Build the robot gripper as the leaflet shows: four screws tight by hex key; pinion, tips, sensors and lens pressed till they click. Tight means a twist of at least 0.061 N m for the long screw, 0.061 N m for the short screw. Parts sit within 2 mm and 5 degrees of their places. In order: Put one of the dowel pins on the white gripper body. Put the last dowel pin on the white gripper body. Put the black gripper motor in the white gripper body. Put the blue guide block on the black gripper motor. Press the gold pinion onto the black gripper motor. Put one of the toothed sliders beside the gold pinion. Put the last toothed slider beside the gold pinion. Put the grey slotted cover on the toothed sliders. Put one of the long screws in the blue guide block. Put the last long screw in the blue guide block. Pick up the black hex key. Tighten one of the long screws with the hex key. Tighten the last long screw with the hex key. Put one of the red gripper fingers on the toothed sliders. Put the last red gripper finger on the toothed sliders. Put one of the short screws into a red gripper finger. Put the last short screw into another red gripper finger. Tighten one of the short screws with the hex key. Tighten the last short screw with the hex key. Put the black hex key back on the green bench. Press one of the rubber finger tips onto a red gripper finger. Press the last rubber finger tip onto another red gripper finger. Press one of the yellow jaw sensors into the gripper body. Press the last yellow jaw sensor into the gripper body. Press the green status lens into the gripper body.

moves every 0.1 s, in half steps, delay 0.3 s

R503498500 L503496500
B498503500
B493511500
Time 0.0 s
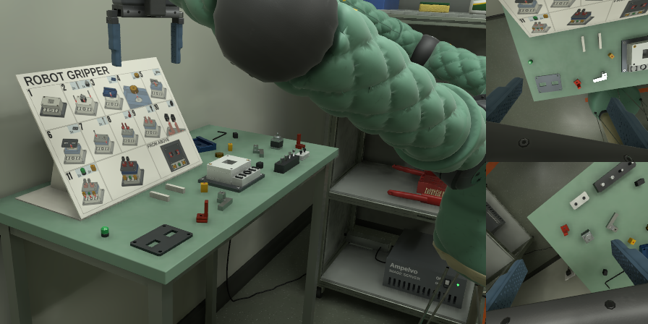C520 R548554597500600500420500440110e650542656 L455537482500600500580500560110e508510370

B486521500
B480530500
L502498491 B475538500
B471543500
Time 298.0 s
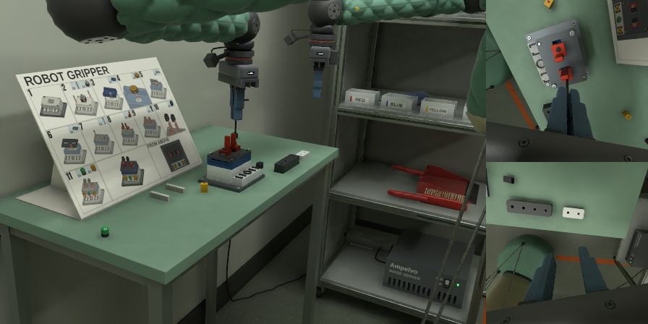C520 R550567575500600500517500599030e668495619 L498577538500600500449500586004e449508422

hold
L503500500
hold
hold
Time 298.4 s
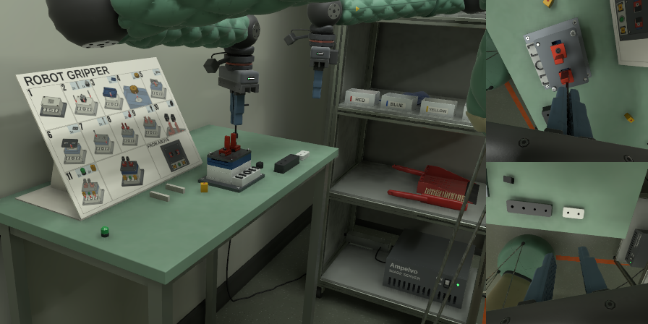C520 R550567575500600500517500599030e668495619 L498578538500600500449500586004e450509422

L504500498500544500500e499490512
L504498498500590500500
L504498498498608499500
L504498498498606499500e499488514
L502498497500606500500
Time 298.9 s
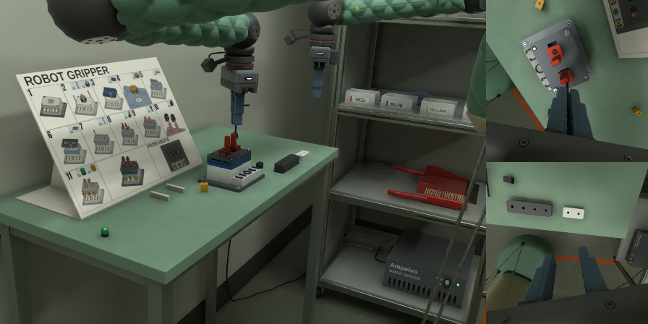C520 R550567575500600500517500599030e668495619 L498578538499600500490500600004e449506422

L502498497500608500500
L502498497497606500500e500490517
L502498497497608500500
L501498498498606499500e499488514
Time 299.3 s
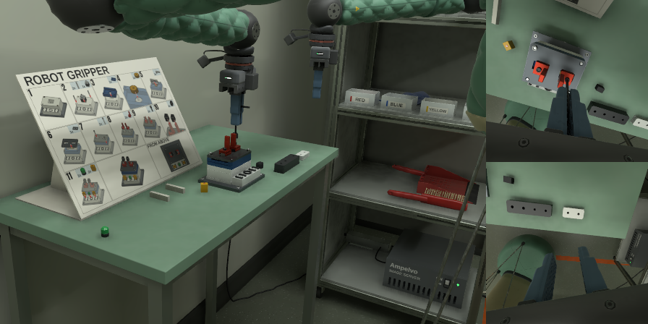C520 R550567575500600500517500599030e668495619 L498578537500600500565500576004e449503422

L501498498500608500500
L501498498500608500500e501488518
L503498500499608502500
L503498500499608502500
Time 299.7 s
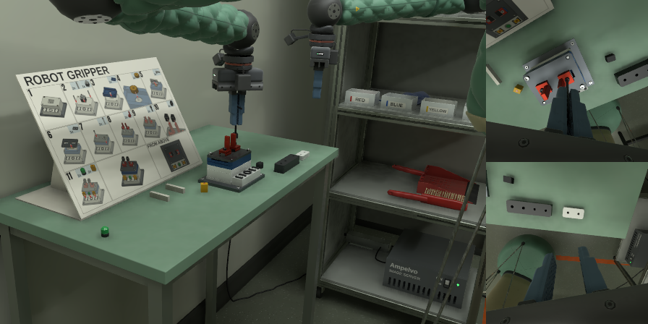C520 R550567575500600500517500599030e668495619 L497578537500600500599500515003e448500423

L503498500500606500500e501492516
L503498500498606499500
L503498500500606500500e501488518
L503498500500606500500
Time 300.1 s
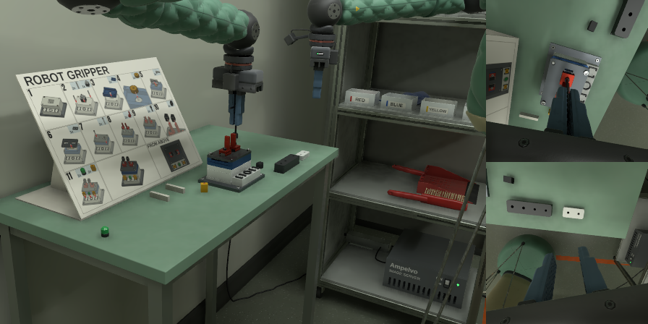C520 R550567575500600500517500599030e668495619 L497578537500600500572500431003e448497424

L503498500500606500500
L503498500500606500500e501492516
L503498500500608500500
L504498501499608502500
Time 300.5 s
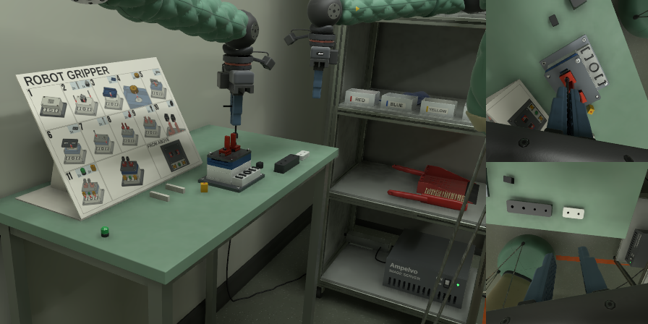C520 R550567575500600500517500599030e668495619 L497578538500600500511500401003e448494425

L504496501499608502500e501490518
L504496501498608499500
L503498500498608499500
L504498498500608500500e500492513
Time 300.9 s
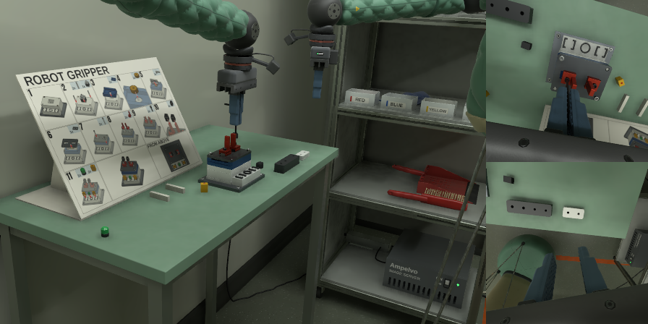C520 R550567575500600500517500599030e668495619 L497578538499600500435499424003e447491426

L504498498500608500500
L504496498500580500500
L504496498498538499500
hold
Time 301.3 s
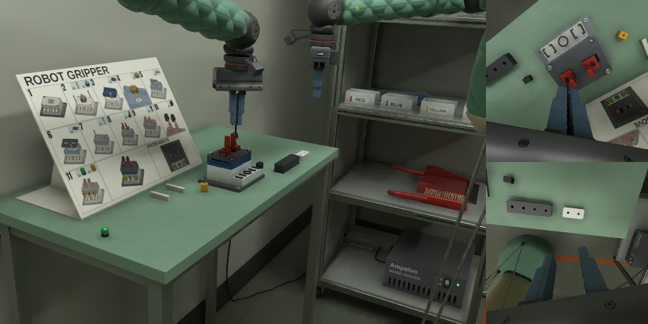C520 R550567575500600500517500599030e668495619 L497578538499600500400499495003e447488427

hold
L503496500500498500500
L503492500500484500500
L503486500500464500500e502500511
L503486500500434500500e502500511
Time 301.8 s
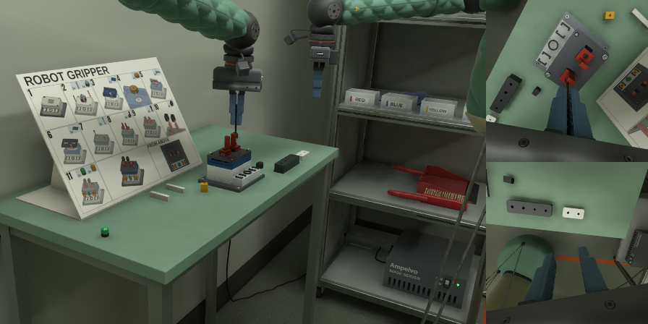C520 R550567575500600500517500599030e668495619 L497578538500600500401500511003e447488427

L503490500500408500500e501506508
L501494498500396500500
L501494498500394503500
L501496498500394503500
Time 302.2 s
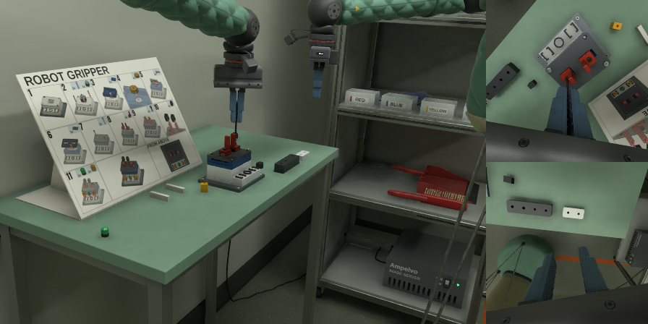C520 R550567575500600500517500599030e668495619 L498576538500600500406500465004e447488427

L503496500500392500500e503516510
L503496500500394500500
L503494500500392500500e503514510
L502496497500392500500
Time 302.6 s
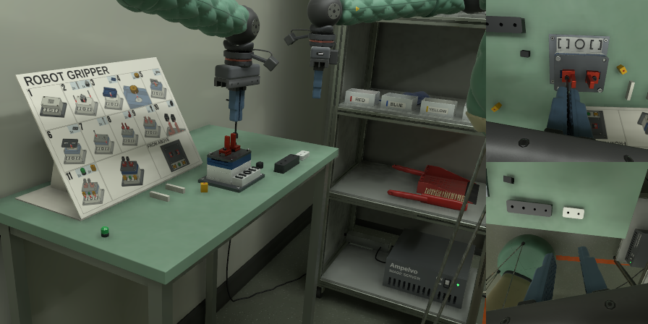C520 R550567575500600500517500599030e668495619 L497576538499600500451499413004e447491425

L504496498502392501500
L504496498502394501500e503514510
L503496500500392500500
L503494500500394500500
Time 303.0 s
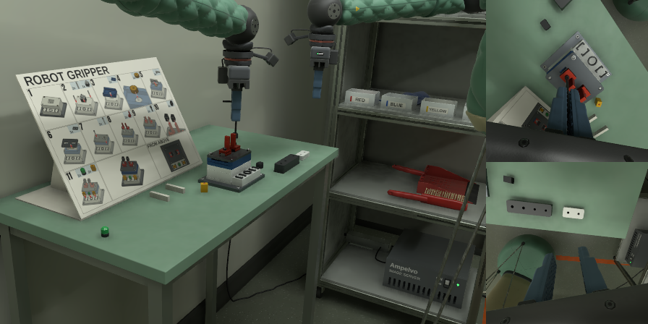C520 R550567575500600500517500599030e668495619 L497576537500600500539500408004e447494424

L503496500500392500500e502516507
L504498498500392500500
L506496499500390500500
L506496499500392500500e503516510
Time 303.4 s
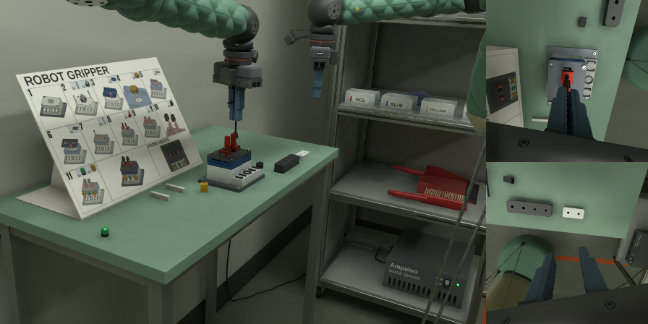C520 R550567575500600500517500599030e668495619 L497575537500600500589500455004e448496424

L503496500500394500500
L503496500500392500500
L504496501500394500500e504518511
L504496501500392500500
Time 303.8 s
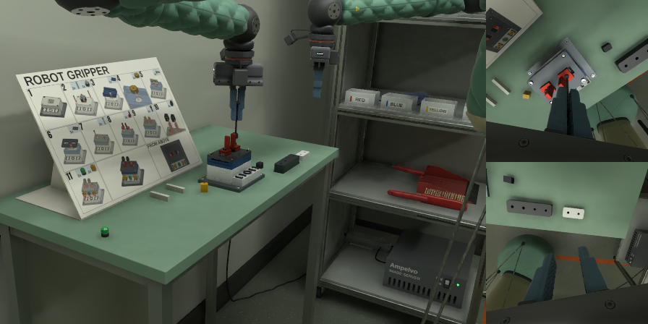C520 R550567575500600500517500599030e668495619 L498575537500600500594500535003e448499423

L503496500502394501500e504518508
L503498500500392503500
L503494502500392500500e503514510
L503496502500400500500
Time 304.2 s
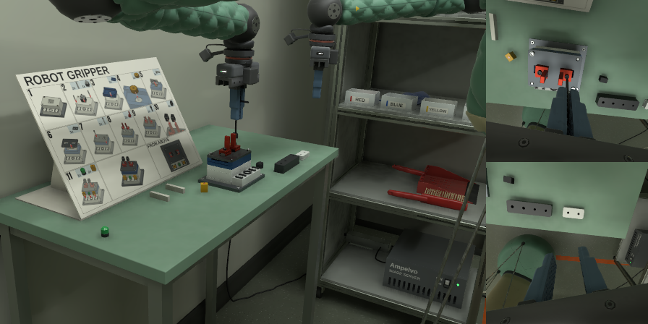C520 R550567575500600500517500599030e668495619 L498575537500600500540500592003e448502422

L503496500500410500500
L503496500500442500500
L503496500502476501500
hold
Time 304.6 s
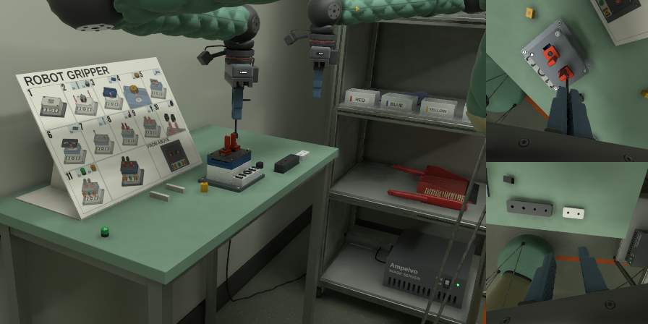C520 R550567575500600500517500599030e668495619 L498575538500600500457500590003e449505422

hold
hold
hold
hold
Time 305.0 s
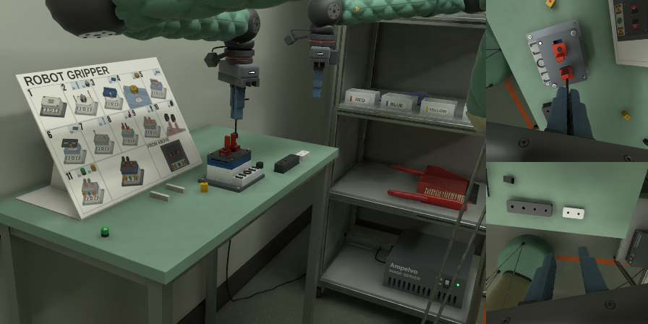C520 R550567575500600500517500599030e668495619 L498575538500600500448500585003e449505422

L501506498
L501514498
L501514498
L503508500
L503504500
L503504500
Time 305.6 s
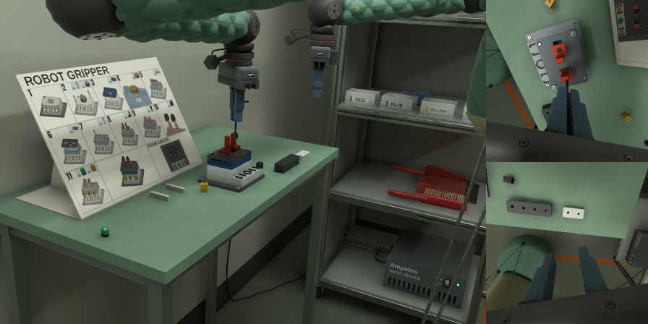C520 R550567575500600500517500599030e668495619 L497577538500600500448500585003e449507422

hold
hold
L503500500498544499500e499492514
L504498498498590499500
L504498498500606500500
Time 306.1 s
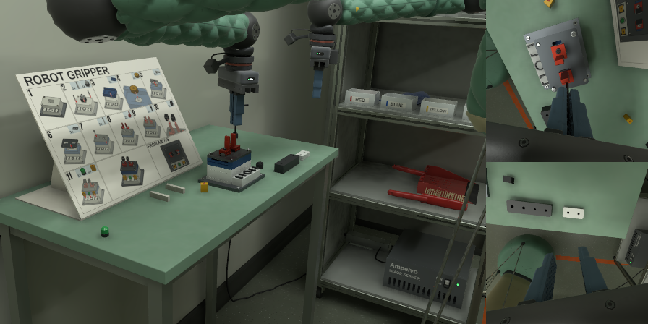C520 R550567575500600500517500599030e668495619 L497578538500600500448499585003e449507422

L504498498500608500500e499486514
L504498498500610500500
L504498498500610500500
L502498497499608502500e499488514
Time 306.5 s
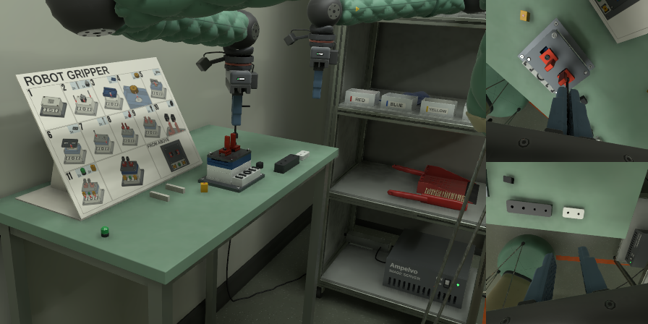C520 R550567575500600500517500599030e668495619 L498579538500600500518500598003e449503423

L502498497497606500500
L501498498498606499500
L501498498500606500500e501490516
L501498498500608500500
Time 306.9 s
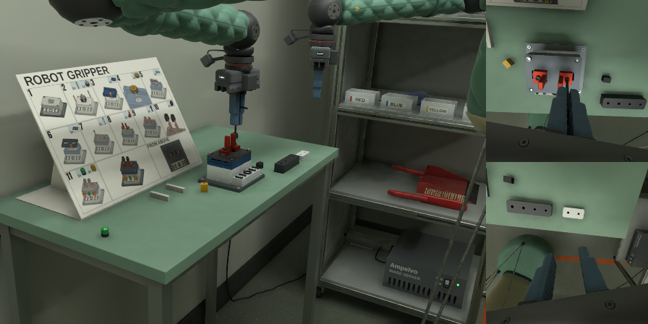C520 R550567575500600500517500599030e668495619 L497579537499600500578501562003e448500423

L503498500499606502500e500488517
L503498500499610502500
L503498500500608500500
L503498500498608499500e501492516
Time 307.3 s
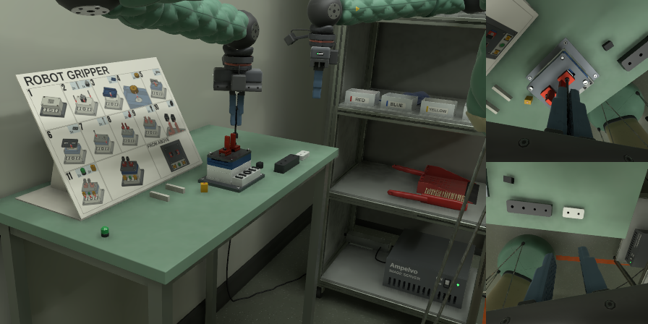C520 R550567575500600500517500599030e668495619 L497579537500600500599500486003e448497424

L503498500500606500500
L503498500500608500500e501486518
L503498500500608500500
L502498501499606502500
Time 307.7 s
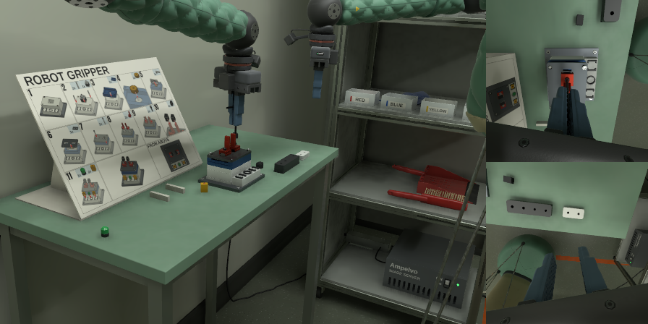C520 R550567575500600500517500599030e668495619 L497579537500600500558500419003e448494425

L503498500500608500500e503494520
L503498500500608500500
L503498500500606500500
L503498500500608500500e503494520
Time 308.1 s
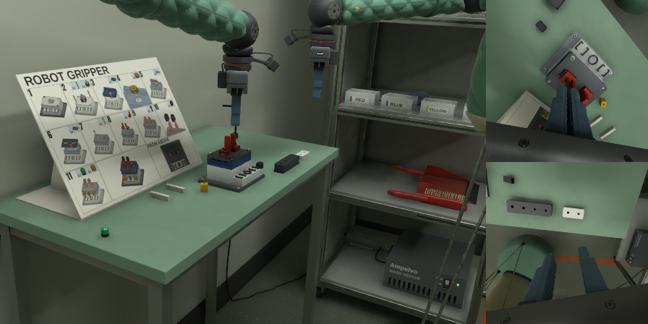C520 R550567575500600500517500599030e668495619 L497579538500600500471500404003e447491426

L504498501500608500500
L504498501500610500500e501490516
L504498501500608500500
L503498500500580500500
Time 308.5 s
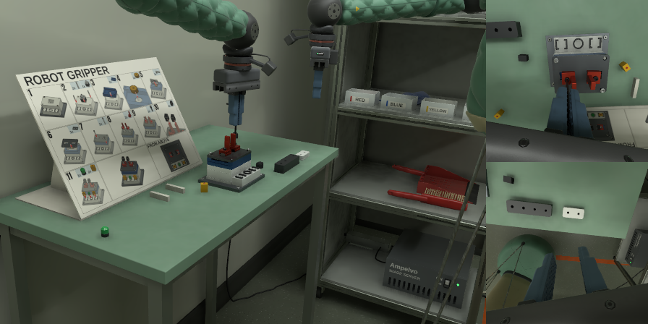C520 R550567575500600500517500599030e668495619 L497579538500600500416500446003e447488427

L503498500500540500500
L503498500500514500500
hold
hold
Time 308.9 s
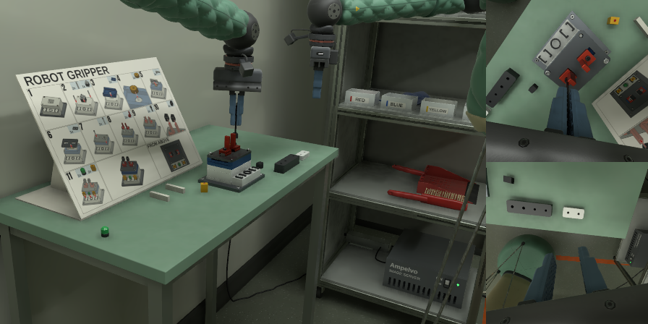C520 R550567575500600500517500599030e668495619 L497579538500600500401500511003e447487428

L503492500500484500500
L503486500500464500500e501502508
L503484500500434500500e501502508
L503488500502408501500e501504508
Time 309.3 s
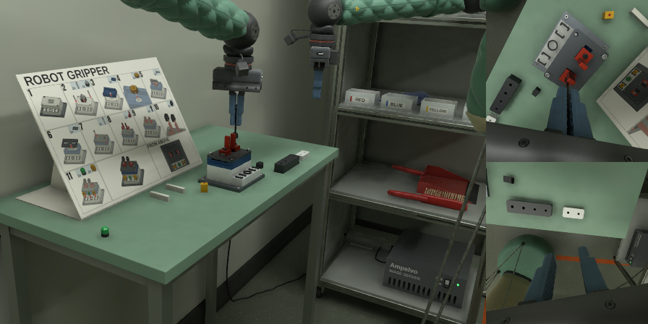C520 R550567575500600500517500599030e668495619 L497579538500600500401500511003e447487428

L501492498502396501500
L501494498500394500500
L501496498500394500500e503518510
L503498500500390500500
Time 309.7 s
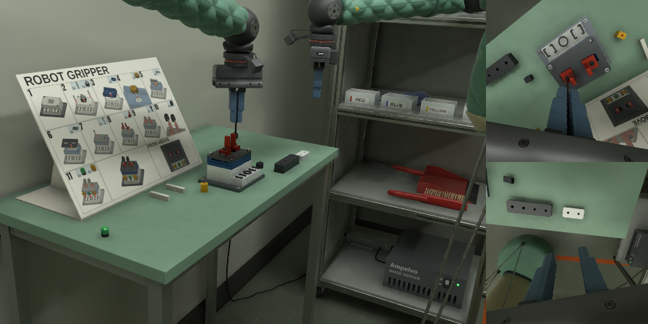C520 R550567575500600500517500599030e668495619 L497577538500600500410500457003e447487426

L503494500500394500500e503516510
L504496498499396502500
L504496498499394502500e501512508
L504496498500392500500
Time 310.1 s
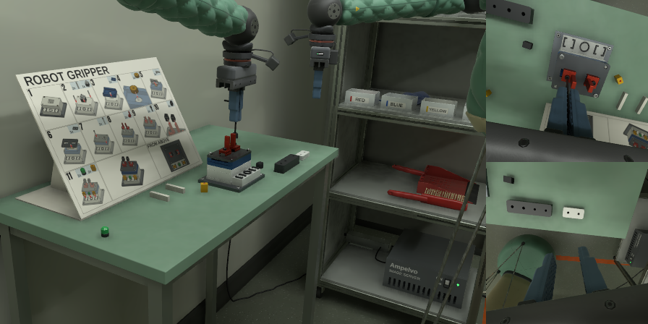C520 R550567575500600500517500599030e668495619 L497576538500600500479500402003e447490425

L504496498502390501500
L504498498500392500500e502518507
L503496500500392500500
L503496500500392500500e503514510
